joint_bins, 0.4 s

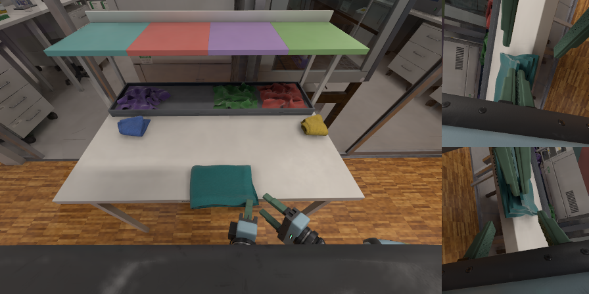R joints 57 64 -101 129 -71 -43 33, 345 -146 815, 75 61 -24, 30 0 95, 70. L joints 44 8 -91 112 -50 -86 -11, 342 -90 835, 92 -24 -30, -31 1 -95, 3. Torso joints 434. Base. Head 0 52. Camera 174 0 1338, 62 0 -78, 0 -100 0

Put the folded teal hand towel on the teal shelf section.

133 122 132 128 145 129 118 156 128 128 128 128 128 128 128 0 128 128 128 128 128 128
